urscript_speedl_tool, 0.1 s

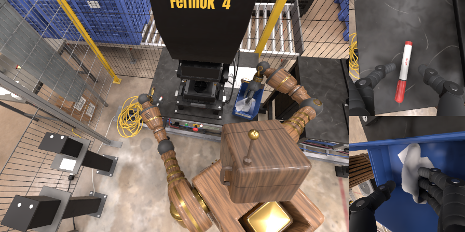R 403 1076 601, -23 86 -45, 32 50 80, 40, tips 0 -30 145, 23 28 146, 0 28 147, -23 28 147. L -253 1110 649, 18 88 44, 93 -1 -37, 40, tips 0 30 145, 23 -103 129, 0 -28 147, -23 -103 129. Camera 1161, -10 90 42, 99 11 0

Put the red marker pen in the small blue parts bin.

speedl(in_tool([-0.001, 0.000, 0.000, 0.00, 0.00, 0.00]), a=5) # right
rq_move(172) # right
set_thumb([0.000, 0.000, 0.000]) # right
set_index([0.000, 0.000, 0.000]) # right
set_middle([0.000, 0.000, 0.000]) # right
set_ring([0.000, 0.000, 0.000]) # right
speedl(in_tool([-0.059, -0.003, 0.028, -0.10, -0.04, 0.09]), a=5) # left
rq_move(175) # left
set_thumb([0.000, 0.000, 0.000]) # left
set_index([0.000, 0.000, 0.000]) # left
set_middle([0.000, 0.000, 0.000]) # left
set_ring([0.000, 0.000, 0.000]) # left
